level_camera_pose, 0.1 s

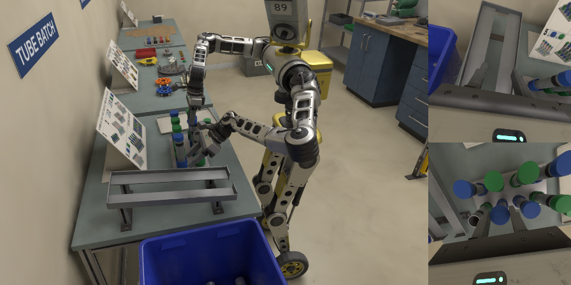R -126 641 1149, -20 98 -4, -20 0 98, 40. L -115 665 892, -75 65 -15, -19 0 98, 53. Base. Camera 1665, -2 55 83, 100 4 0
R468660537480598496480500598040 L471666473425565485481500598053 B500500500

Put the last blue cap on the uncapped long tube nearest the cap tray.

R468661537480598496480500598000
